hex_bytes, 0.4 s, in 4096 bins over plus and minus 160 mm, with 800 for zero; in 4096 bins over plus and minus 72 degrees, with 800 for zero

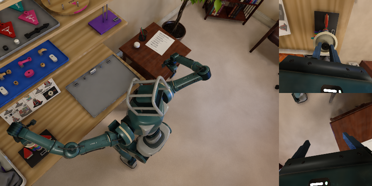R 469 1480 1000, 0 100 0, -62 0 79, 110. L -481 1317 317, 1 100 0, 64 -1 -77, 27. Base. Camera 1553, 13 88 46, 99 -15 0

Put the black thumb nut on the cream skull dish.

8008008008008008000008007F680C7FE804C7D9F2800800800
